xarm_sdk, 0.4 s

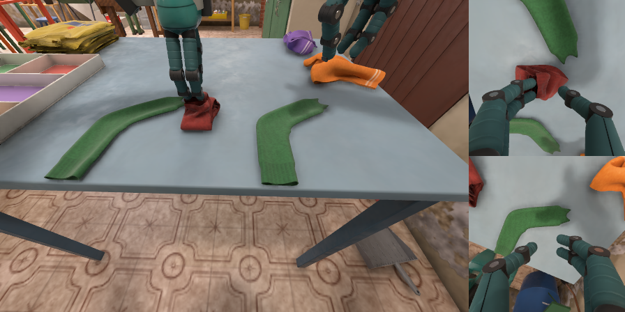R 477 -162 133, 0 0 -100, 50 -87 0, 30, tips 0 -24 145, 12 23 147, -12 23 146. L 495 72 66, 4 0 -100, 100 -3 4, 34, tips 0 26 146, 12 -25 147, -12 -25 147. Base. Head 0 49. Camera 186 0 213, 66 0 -75, 0 -100 0
right.set_servo_cartesian([476.6, -161.6, 132.9, -179.9, 0.2, 29.9])
right.set_gripper_position(200)
right.move_thumb(0.0, -23.9, 145.4)
right.move_index(11.5, 23.2, 146.5)
right.move_middle(-11.5, 22.6, 146.4)
left.set_servo_cartesian([495.2, 72.4, 65.7, 177.5, -0.2, 88.2])
left.set_gripper_position(232)
left.move_thumb(0.0, 26.3, 145.8)
left.move_index(11.5, -25.2, 146.9)
left.move_middle(-11.5, -25.2, 147.0)
base.move(0.0, 0.0, 0.0)
head.move(-0.1, 48.8)

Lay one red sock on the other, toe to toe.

right.set_servo_cartesian([476.6, -161.7, 132.6, -179.9, 0.2, 29.9])
right.move_thumb(0.0, -23.8, 145.3)
right.move_index(11.5, 23.3, 146.5)
right.move_middle(-11.5, 22.8, 146.4)
left.set_servo_cartesian([482.9, 72.6, 78.7, 180.0, -0.1, 88.2])
left.set_gripper_position(301)
left.move_thumb(0.0, 31.5, 145.8)
left.move_index(11.5, -30.4, 146.9)
left.move_middle(-11.5, -30.3, 147.0)
base.move(0.0, 0.1, 0.0)
